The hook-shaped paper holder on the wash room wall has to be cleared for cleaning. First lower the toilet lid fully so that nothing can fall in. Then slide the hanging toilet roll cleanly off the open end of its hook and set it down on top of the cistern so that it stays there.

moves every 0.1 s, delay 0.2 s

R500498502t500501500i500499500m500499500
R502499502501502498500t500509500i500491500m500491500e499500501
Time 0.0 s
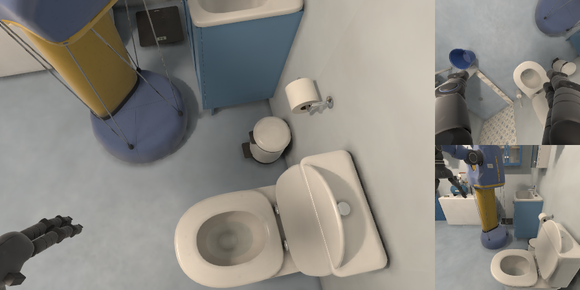C571 R410674248500600500555500584152t500408677i515590678m485590678e309556273

R506501502502505496500t500512500i500488500m500488500e495504501
R510503503504508493500t500511499i500489499m500489499e489517499
R514506504506510491500t500508499i500490499m500490499e481531497
R517507505507512489500t500507500i500489500m500489500
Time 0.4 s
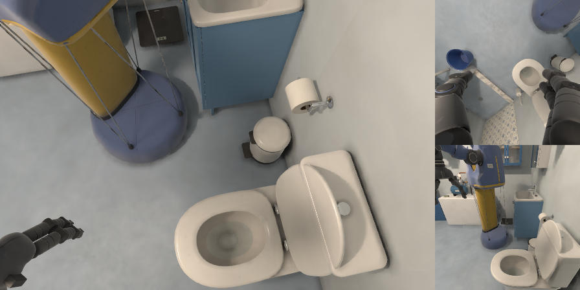C571 R413675248506600503561494579135t500420677i515578678m485578678e307558273

R519507505507513489500t500506500i500488500m500488500
R523507506507513489500t500506500i500488500m500488500
R525508507507513489500t500507500i500488500m500488500
R528508507507513489500t500508500i500495500m500495500
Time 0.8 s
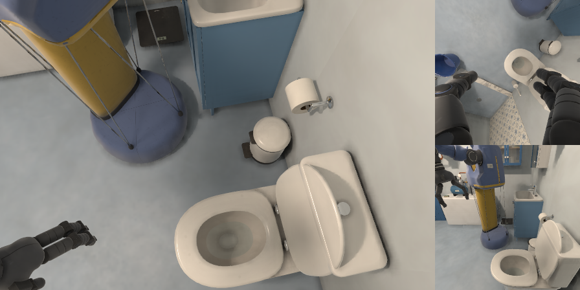C571 R423679250526596512573473563110t500429677i515562678m485562678e299574272

R531508508507513489500t500508500i500495500m500495500
R536509509507514489500t500509500
R542510510507514489500t500499500
R545510510506512490500t500507500i500491500m500491500
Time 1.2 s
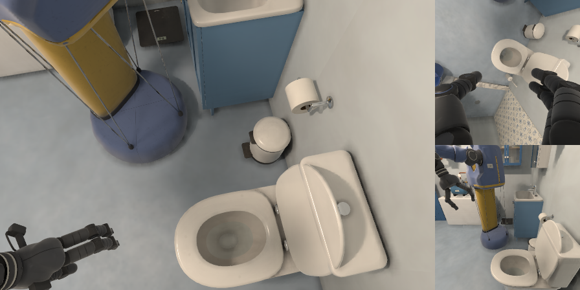C571 R438683253543589515578455543095t500439677i515556678m485556678e297588270

R546509510505511491500t500504500i500499500m500499500
R544508510504510493500t500501500
R539506510503507495500t500501500
R536504509502505496500
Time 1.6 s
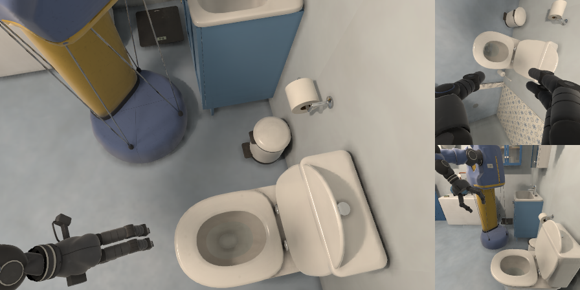C571 R456687257554583515578444527089t500442677i515553678m485553678e303615265

R536504509501505497500
R540505510501505499500
R545505511501505499500
R550506512501504500500
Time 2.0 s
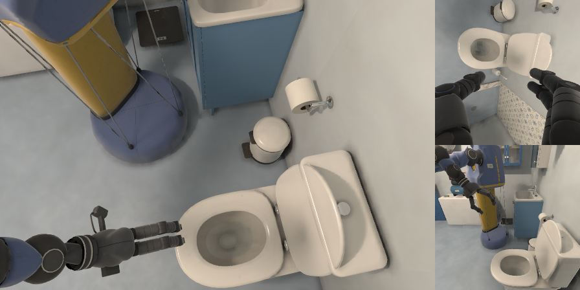C571 R472690260559580513577440520089t500443677i515555678m485555678e317640262

R551505512500503501500
R553504513499502502500
R552504513499501502500
R553503512499500503500
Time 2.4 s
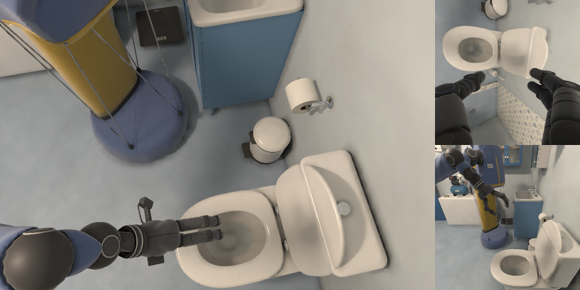C571 R498693265558581512579441515089t500443677i515555678m485555678e344658260

R552503512499501504500
R553503512498501504500
R552503512498500503500e560503503
R550503512498500503500e551488499
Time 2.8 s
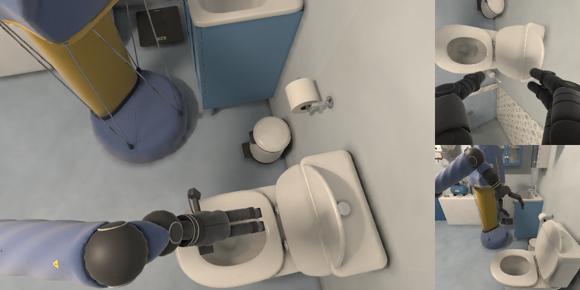C571 R519695269554583511582445515089t500443677i515555678m485555678e374664259

R548503511499501503500e545475495
R548502511499501503500e543467494
R549502511498500503500e544464496
R550502511498500503500e546462499
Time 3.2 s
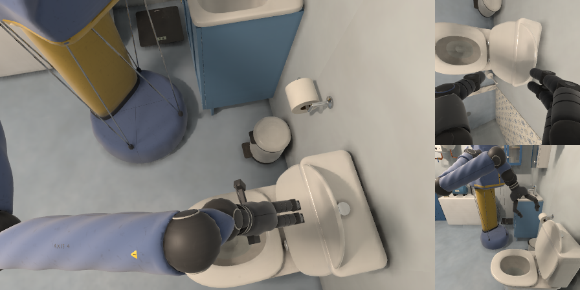C571 R544697275549587510585450516089t500443677i515555678m485555678e396654258

R551504511499500503500e548461503
R550507510499500502500e548465507
R548510510499501502500e549481514
R543518509499501502500
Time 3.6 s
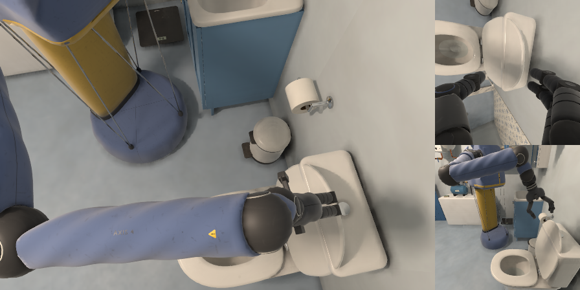C571 R567700279545589509587454517089t500443677i515555678m485555678e419637260

R537526509499500502500
R528531507499500501500
R519536505
R510537503499501500500
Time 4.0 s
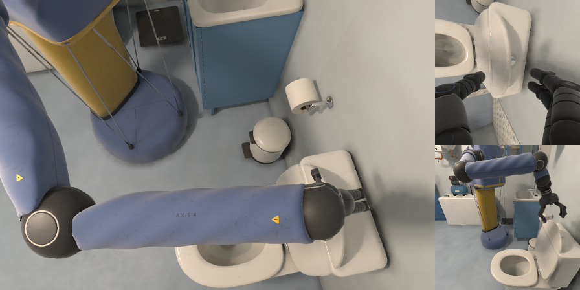C571 R581711282541591509589458517089t500443677i515555678m485555678e437638268

R504538502
R501533502
R498526501
R497515500
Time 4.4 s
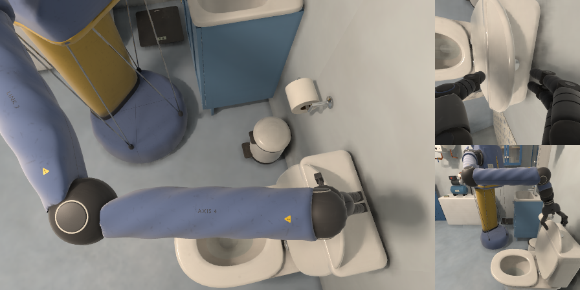C571 R584728282541591508589458517089t500443677i515555678m485555678e440646272

hold
R499499501
hold
R500499502
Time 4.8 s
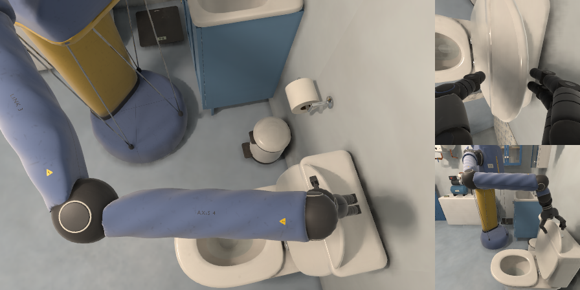C571 R584731282541591508589458517089t500443677i515555678m485555678e439648273

hold
R499498502
R499497503
hold
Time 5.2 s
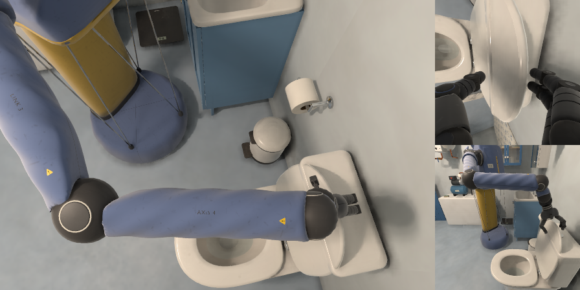C571 R584731282542591508589458517089t500443677i515555678m485555678e439648273

hold
R495497500500499499500t500501500i500498500m500498500e496498497
R489495499t500510500i500490500m500490500
R485494498501499498500t500512500i500488500m500488500
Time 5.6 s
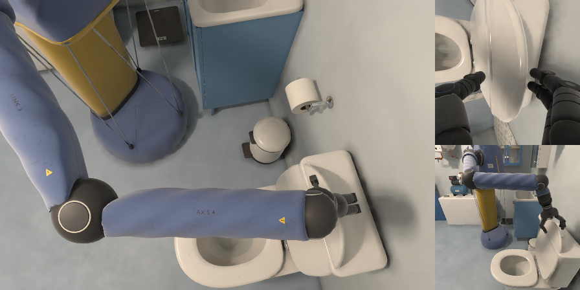C571 R582730282542590508589457518088t500443677i515554678m485554678e438648272

R483495499501499497500t500512500i500488500m500488500
R478495497501500496500t500512500i500488500m500488500
R471493496501500496500t500512500i500501500m500501500
R461494494502500494500t500512500i500503500m500503500
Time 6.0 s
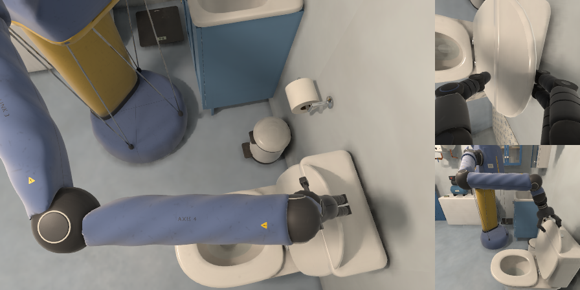C571 R575729281546589509587453518062t500457677i515541678m485542678e427649267

R453495492502500492500t500501500i500498500m500498500
R448498491502500492500t500505498i500488499m500488499
R447501491502500492500t500513495i500481497m500481497e429506486
R447506491502499491500t500520494i500480496m500480496e427506490
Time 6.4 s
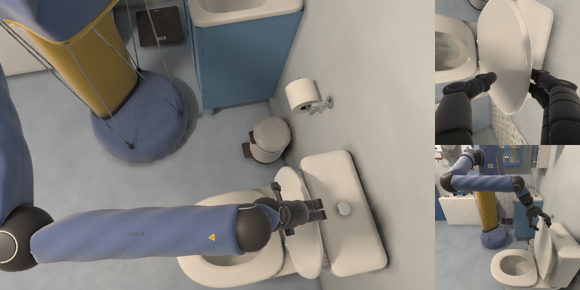C571 R556727277554583510582445516051t500466677i515539678m485539678e401653259

R447510491502499491500t500516495i500485496m500485496e428505494
R447514491503500491500t500512497i500487497m500486497
R448516491503500491500t500488505i500505503m500505503
R449519490502499492500t500484506i500508504m500508504
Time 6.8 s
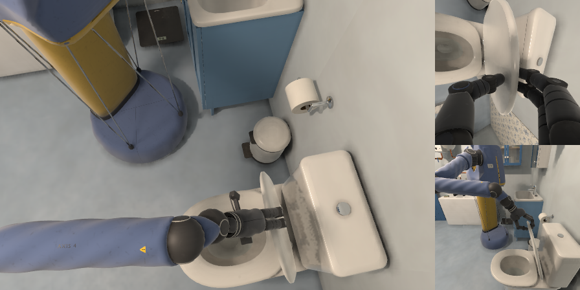C571 R534731273564576512574434515013t500485671i515521675m485521675e370654256

R449522490502499492500t500484506i500509504m500509504
R451525491502500491500t500495502i500506502m500505502
R452528491502500491500i500502501
R454530492502500491500t500502499m500499500e458495509
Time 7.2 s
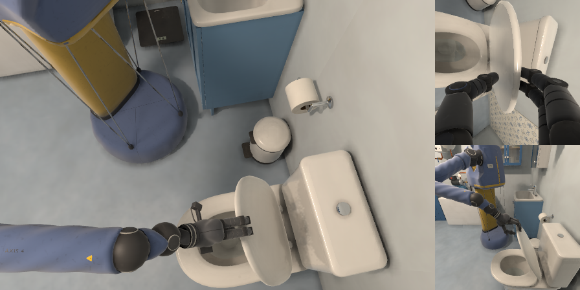C571 R512741269573567515566426513039t500469677i515531679m485531680e344653258

R456533492502500491500i500498499m500498499
R457535492501500491500i500497499m500497499
R458538493501500491500i500497499m500496499
R461540493502500491500i500497499m500496499
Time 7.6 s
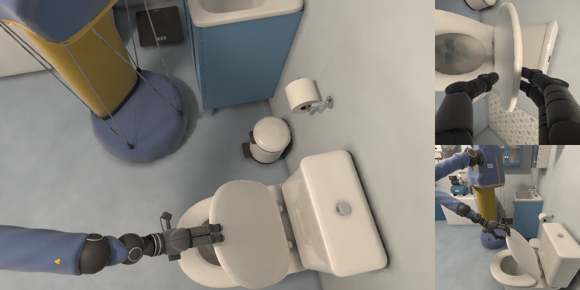C571 R493754265580557516556418511037t500471676i515531679m485531679e328652262

R463541494502500491500i500497499m500496499
R465543494501500491500m500497499
R468545495501501492500
R471547496501501492500e502532513
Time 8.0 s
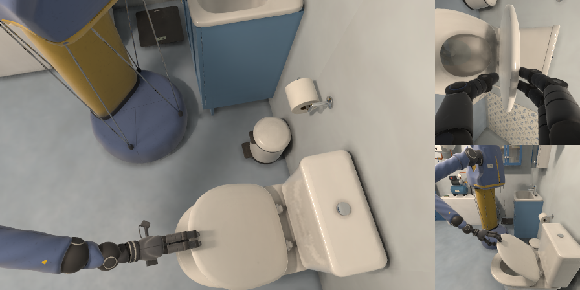C571 R475775261588545518544411509034t500471676i515528678m485527678e321658267

R473547496501500492500e506537515
R476548496501500492500m500501500e509544520
R478549497501501492500m500501500e511549524
R481548498501501492500e515551526
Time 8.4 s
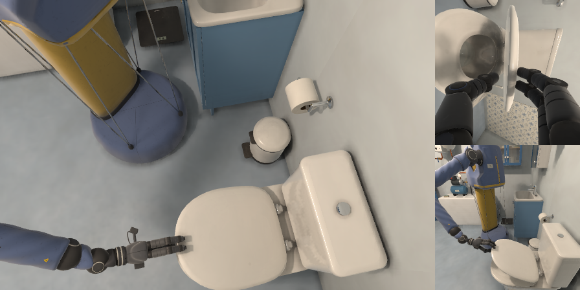C571 R465793259592535520534406507034t500471676i515528678m485527678e322673273

R483546498501501493500
R485539498501501494500
R487533499501501495500
R490526500
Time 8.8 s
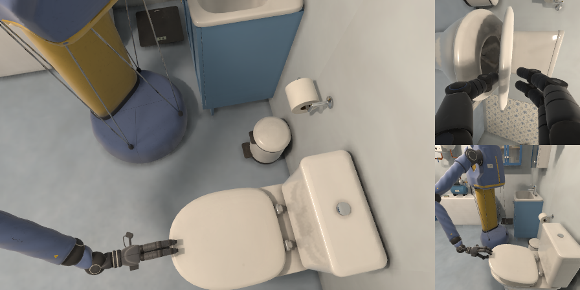C571 R458813258595524520524403505035t500470677i515527678m485528678e329693284

R493521500500501498500
R495516500t500503499
R496513501t500504499
R498508499
